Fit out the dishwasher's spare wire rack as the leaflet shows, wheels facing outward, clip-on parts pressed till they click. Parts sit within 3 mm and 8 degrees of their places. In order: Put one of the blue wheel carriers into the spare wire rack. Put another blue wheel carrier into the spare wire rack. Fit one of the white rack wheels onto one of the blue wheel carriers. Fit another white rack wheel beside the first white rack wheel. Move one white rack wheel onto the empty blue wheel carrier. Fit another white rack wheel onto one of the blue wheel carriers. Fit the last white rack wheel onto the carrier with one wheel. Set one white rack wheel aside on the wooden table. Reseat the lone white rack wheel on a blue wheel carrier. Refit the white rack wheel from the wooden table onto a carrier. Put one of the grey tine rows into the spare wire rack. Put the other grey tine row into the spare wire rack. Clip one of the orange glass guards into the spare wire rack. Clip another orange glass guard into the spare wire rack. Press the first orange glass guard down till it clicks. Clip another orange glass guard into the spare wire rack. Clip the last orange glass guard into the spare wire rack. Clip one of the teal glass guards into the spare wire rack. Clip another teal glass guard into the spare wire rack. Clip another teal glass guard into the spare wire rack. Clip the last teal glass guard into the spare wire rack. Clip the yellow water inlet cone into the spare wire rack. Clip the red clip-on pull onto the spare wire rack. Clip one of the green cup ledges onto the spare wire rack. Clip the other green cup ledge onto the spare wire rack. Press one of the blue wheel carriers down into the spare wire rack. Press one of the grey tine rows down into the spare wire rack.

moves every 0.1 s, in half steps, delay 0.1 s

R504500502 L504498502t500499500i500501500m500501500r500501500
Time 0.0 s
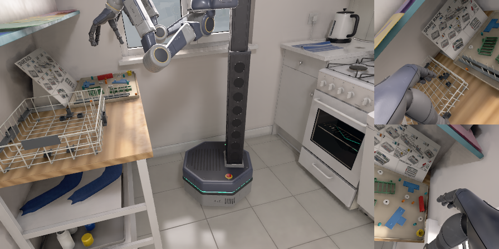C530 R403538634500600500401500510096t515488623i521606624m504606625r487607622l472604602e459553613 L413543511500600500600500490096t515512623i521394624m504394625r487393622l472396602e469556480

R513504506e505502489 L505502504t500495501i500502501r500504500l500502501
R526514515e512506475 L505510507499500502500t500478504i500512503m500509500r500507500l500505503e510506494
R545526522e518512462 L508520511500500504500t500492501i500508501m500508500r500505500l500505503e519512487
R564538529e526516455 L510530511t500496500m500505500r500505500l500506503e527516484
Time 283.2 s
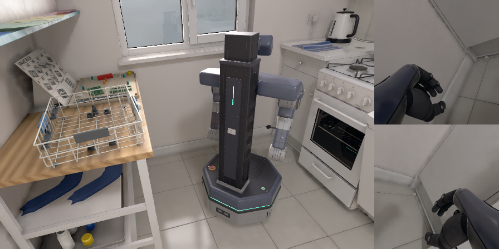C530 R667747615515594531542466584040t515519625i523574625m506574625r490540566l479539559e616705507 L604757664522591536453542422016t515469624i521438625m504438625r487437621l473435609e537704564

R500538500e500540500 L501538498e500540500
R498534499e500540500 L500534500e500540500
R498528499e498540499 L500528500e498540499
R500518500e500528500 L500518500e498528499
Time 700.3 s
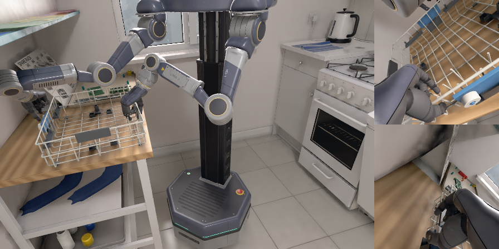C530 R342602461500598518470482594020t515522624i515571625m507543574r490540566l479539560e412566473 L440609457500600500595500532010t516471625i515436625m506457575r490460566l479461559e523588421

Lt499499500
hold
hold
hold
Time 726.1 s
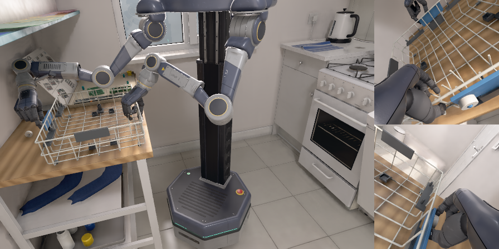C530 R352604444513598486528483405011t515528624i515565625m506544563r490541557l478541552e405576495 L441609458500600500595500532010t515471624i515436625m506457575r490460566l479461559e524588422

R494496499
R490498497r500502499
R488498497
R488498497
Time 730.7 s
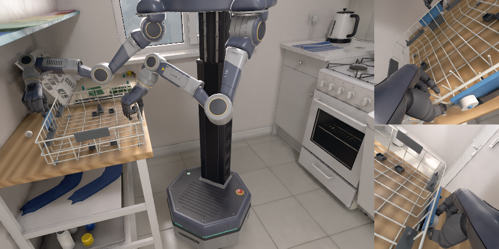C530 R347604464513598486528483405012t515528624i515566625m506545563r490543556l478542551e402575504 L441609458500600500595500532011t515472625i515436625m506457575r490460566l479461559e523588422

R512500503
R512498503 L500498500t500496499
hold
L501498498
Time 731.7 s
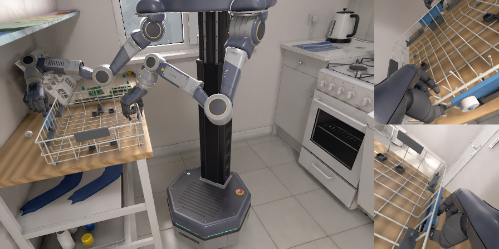C530 R348605464513598486527483405011t512529624i515566625m506545563r490543556l478542551e403577504 L440609458500600500595500532011t515472624i515436625m506457575r490460566l479461559e524588422

R515500505 L495498497
Lt501493499
R515498505t504511498i502488497
Lt502491499
hold
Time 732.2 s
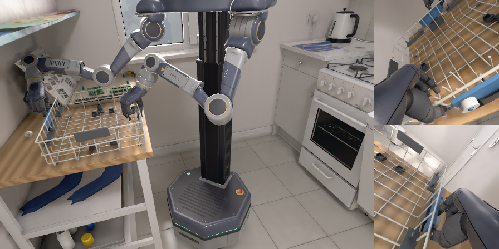C530 R348604464512598486527483405011t512529624i515567625m506545563r490543556l478542551e404577504 L440609458499600500595501532013t514474625i515436625m506457575r490460566l479461559e523588422

Lt502490498
Lt502489498
L497498496
Lt502489498
hold
R512498503 L499498497
R508498502 L501496498t501489499
R504500502 L503496499t501489499
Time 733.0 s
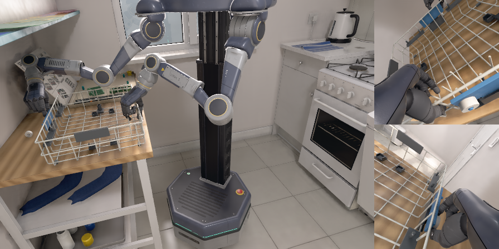C530 R348604464513598486527483405011t512529624i515567625m506545563r490543556l478542551e404577504 L440609458499600500595501532010t515471624i515436625m506457575r490460566l479461559e524588422

R500500500 L503498499
R498500499 L503498499
R496500498 L503498499t501493499
R495498497t502511497 L503498499t500495499
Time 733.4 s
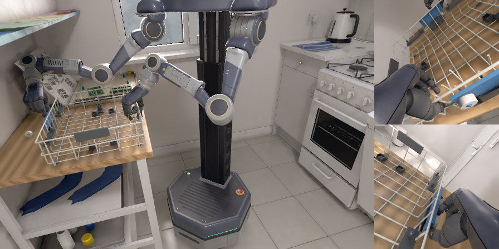C530 R347605464514598486528483405011t514529624i515566625m506545563r490543556l478542551e403576504 L441609458499600500595501532005t516466624i515436625m506457575r490460566l479461559e524589422

R493498497 Lt500497499
R494498499 Lt500499499
R494496499 L500498500t500500499
R495496497499500502500t499511497 Lt500501500
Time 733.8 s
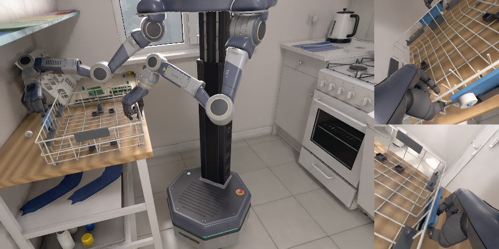C530 R346605464514598487528483406011t515529624i515566625m506545563r490543556l478542551e401574504 L441609458500600500595500532004t516465624i515436625m506457575r490460566l479461559e524589422

Lt499502500
Lt499502500
Lt499502500
Rt497511497 Lt500502500
Lt500502501
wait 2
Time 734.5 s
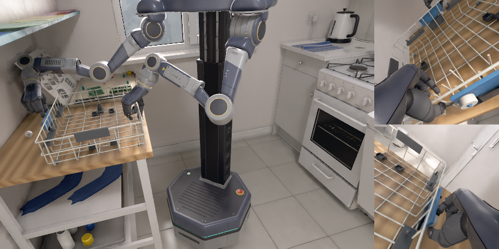C530 R346605464514598487529483406011t516529624i516566625m506545563r490543556l478542551e401573504 L441609458500600500595500532009t515470624i515436625m506457575r490460566l479461559e524588422

Rt496511497
L500500500
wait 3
R502496501t495511496
R507496503t496508498i501491498
Rt500503499i501497499 Lt500500499
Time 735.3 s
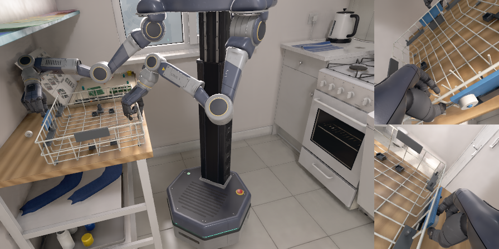C530 R347605464514598486528483406011t513529624i515566625m506545563r490543556l478542551e401574504 L441609458500600500595500532010t515471625i515436625m506457575r490460566l479461559e524588422

Rt502499500i500501500
Rt502498500i500502500
R504498500t501497500i500503500
Rt500496500i500503500
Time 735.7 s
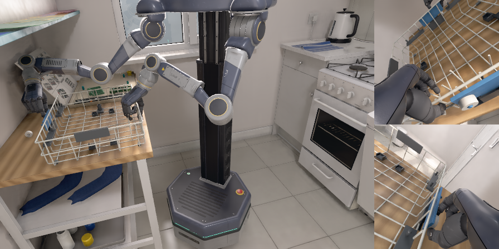C530 R346605464513598486528483406014t515527624i515569625m506545563r490543556l478542551e402575504 L441609458500600500595500532010t515471624i515436625m506457575r490460566l479461559e524588422

Rt500497500
Rt501497500m500499505r500498504l500498504
R504498502t501495500i500503500m500499506l500499503 Lt500500501
Rt500495500i500504500m500500506r500498507l501498506
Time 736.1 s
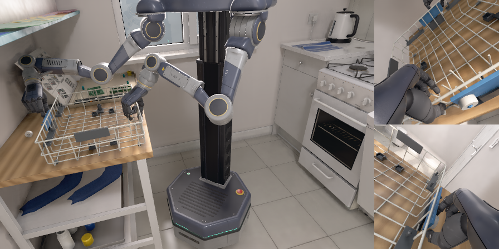C530 R347605464513598486528483406019t515523624i515571625m506544565r490542558l478541553e402575504 L441609458500600500595500532010t515471624i515436625m506457575r490460566l479461559e524588422

Rm500500506r500499504l501500503
Rm500500505r500500504l500500503
Rm500500504r500500502l500500502
Rm500500502r500500502
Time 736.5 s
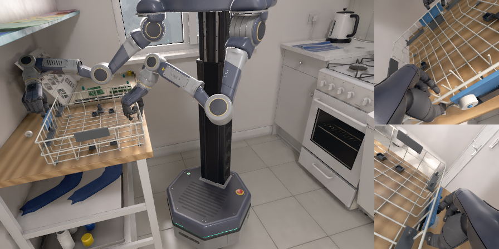C530 R347605464513598486528483406025t515519624i515575625m506544573r490541564l478540557e402575504 L441609458500600500595500532010t515471625i515436625m506457575r490460566l479461559e524588422

R500498500r500499502l501499502
R490496497 Lt500499499
R478496494
R472496493
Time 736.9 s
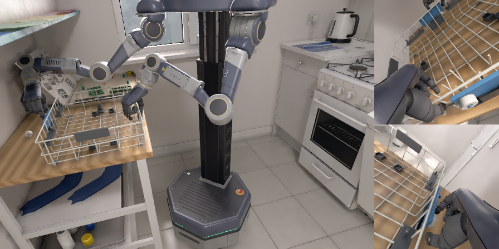C530 R345604463513598486528483406025t515519624i515575625m506544574r490540566l479539559e401573504 L441609458500600500595500532010t515471624i515436625m506457575r490460566l479461559e524588422

R477496493
R487496496
hold
Lt500500501
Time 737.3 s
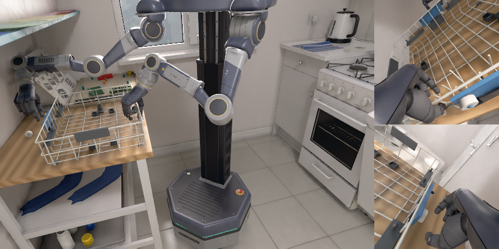C530 R340604462514598486528483406025t515519624i515575625m506544574r490540566l479539559e397566504 L441609458500600500595500532009t515470624i515436625m506457575r490460566l479461559e524588422

hold
R502498501500502500500t500498500i500502500
R493496501502512501500
R487496500504524500500
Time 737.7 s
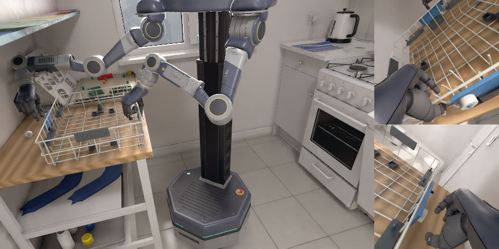C530 R340604462513598486527483405027t515518624i515576626m506544574r490540566l479539559e397566504 L441609458500600500595500532010t515471625i515436625m506457575r490460566l479461559e524588422

R482498500506528501500
R483498498506530501500 Lt501499499
R483498498505530503500
R485500499505528503500
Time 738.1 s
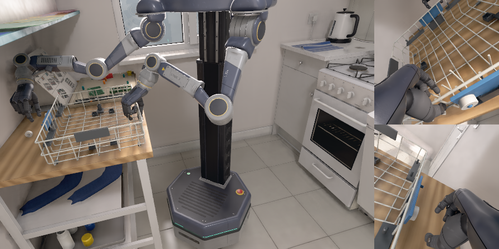C530 R335604462510599488506488401028t515517624i515577625m506544574r490540566l479539559e399569504 L441609458500600500595500532010t515471624i515436625m506457575r490460566l479461559e524588422

R487498500504528502500
R487498500504530500500
R487498500506530501500
R487500498506530501500
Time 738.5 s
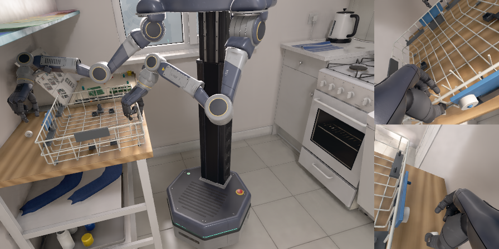C530 R331604462507599490484491402028t515517624i515577625m506544574r490540566l479539559e401573503 L441609458500600500595500532009t515470624i515436625m506457575r490460566l479461559e524588422

R487502498505528503500
R489502499505528503500
R489502499506530501500
R489502499506530501500
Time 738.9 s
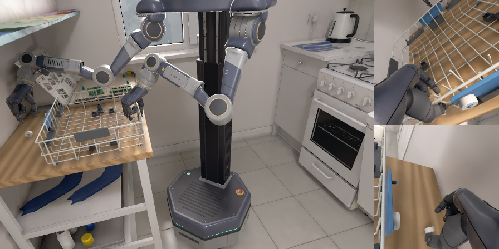C530 R328605462505600493463495407028t515517624i515577625m506544574r490540566l479539559e404577502 L441609458500600500595500532009t516470624i515436625m506457575r490460566l479461559e524588422

R489504499506528501500 Lt499500500
R491504500506528501500
R491506500505528503500
R491506500505530503500
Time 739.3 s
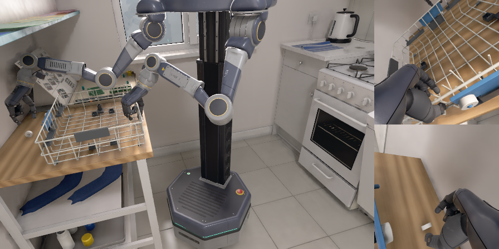C530 R325607462503600497443499418028t515517624i515577625m506544574r490540566l479539559e407579500 L441609458500600500595500532009t515470624i515436625m506457575r490460566l479461559e524588422

R494506499506530501500
R496508498506528501500
R496508500506528501500
R496506500505530503500
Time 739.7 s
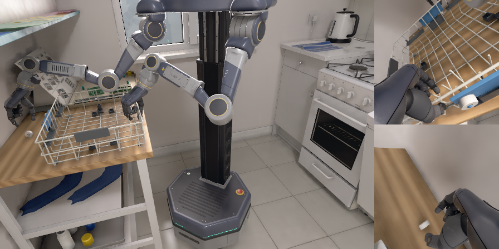C530 R323609462503600501426502432028t515517624i515577625m506544574r490540566l479539559e409582499 L441609458500600500595500532009t515470624i515436625m506457575r490460566l479461559e524588422

R496508498505530503500
R496510498506528501500
R498508499506528501500
R500508500506530501500
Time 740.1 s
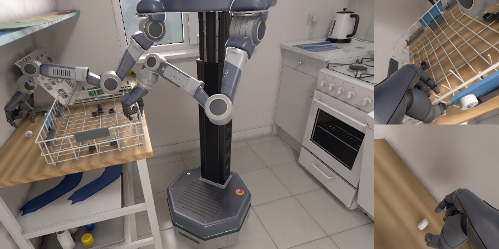C530 R322611461503600504413504450028t515517624i515577625m506544574r490540566l479539559e411583497 L441609458500600500595500532009t515470624i515436625m506457575r490460566l479461559e524588422

R499510502506530501500
R500508500504526502500
R502502501504516502500
hold
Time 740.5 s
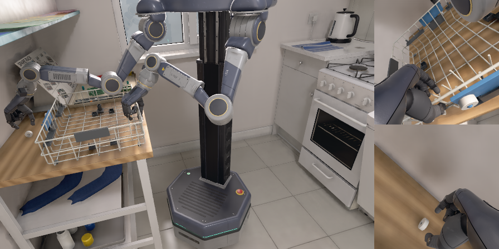C530 R321613461503600507405505469028t515517624i515577625m506544574r490540566l479539559e413584495 L441609458500600500595500532009t515470624i515436625m506457575r490460566l479461559e524588422

hold
R504510500 Lt500501501
R504520500t500501500i500499500
R504526500
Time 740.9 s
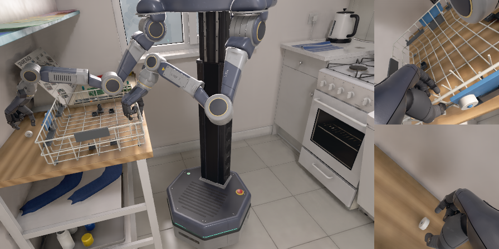C530 R321615461503600508405505470028t515517624i515577625m506544574r490540566l479539559e413584494 L441609458500600500595500532010t515471624i515436625m506457575r490460566l479461559e524588422

R504526500 Lt501499500
R504524500
R503520499
R502514501 Lt500499499
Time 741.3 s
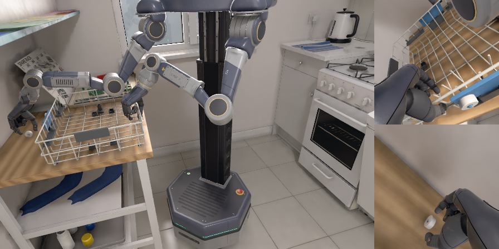C530 R321621461503600508405505470027t515518624i515576626m506544574r490540566l479539559e414586495 L441609458500600500595500532010t515471625i515436625m506457575r490460566l479461559e524588422

R504508502
Lt500499499
hold
R503498499
hold
Lt500500501
hold
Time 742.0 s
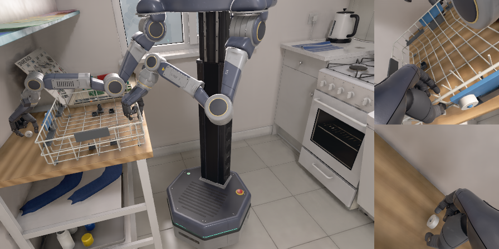C530 R322623461503600508405505470027t515518624i515576626m506544574r490540566l479539559e415586495 L441609458500600500595500532010t515471624i515436625m506457575r490460566l479461559e524588422

Rt500504500i500496500
Ri500495500
Rt500504500i500495500
Rt500501500i500498499
Rt500505500i500494499m500500499r500500499l500500499
Rt500499500i500499500m500500501r499500500l500500501
